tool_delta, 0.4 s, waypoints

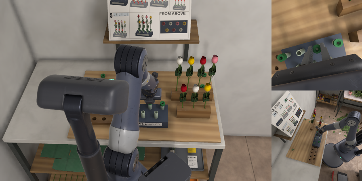R 18 1095 981, 2 93 37, 100 0 -6, 24. Base. Camera 2014, -3 72 69, 100 5 0

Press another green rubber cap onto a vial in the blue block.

R497499508500500500476
